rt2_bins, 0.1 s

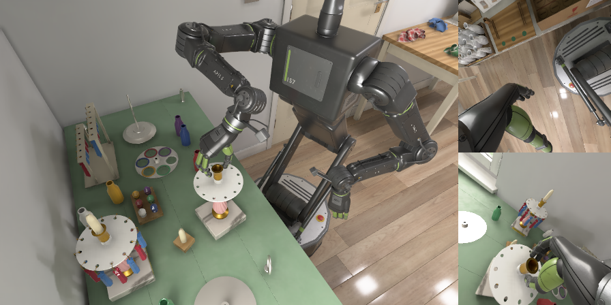R 503 8 1027, 0 -1 -100, 94 -34 0, 36, tips 15 21 124, 24 73 126, 6 72 125, -10 40 66, -21 40 58. L 85 268 698, -78 7 -62, -62 -19 76, 96, tips 15 12 123, 21 -106 124, 4 -106 125, -13 -107 122, -28 -104 102. Base. Camera 829 400 1630, -48 -50 -73, -71 70 -1

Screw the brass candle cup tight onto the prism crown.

0 129 128 127 128 128 166 158 128 128 128 128 128 128 128 128 128 128 128 128 128 128 128 128 128 128 128 128 128 0 128 128 128 128 128 128 128 128 128 128 128 128 128 128 128 128 128 128
